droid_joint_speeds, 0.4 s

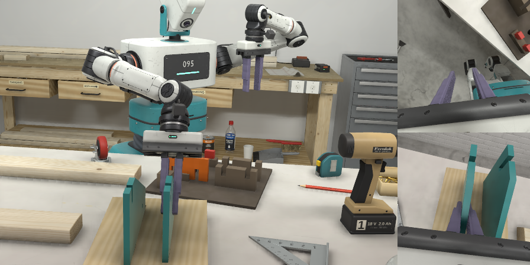R joints 106 39 -119 51 -97 63 -123, 702 -494 109, 42 -37 -83, -65 -76 1, 12. L joints 122 53 -80 129 128 -104 83, 273 194 229, 0 0 -100, 0 -100 0, 46. Torso joints 331. Base. Camera 1453 -1070 553, -73 63 -28, 65 76 3

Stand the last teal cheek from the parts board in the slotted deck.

[-0.04, -0.04, 0.02, -0.10, 0.03, -0.02, -0.06, 1.00, 0.00, 0.00, 0.00, 0.00, 0.00, 0.00, 0.00, 0.64, 0.000, 0.000, 0.000, 0.000]
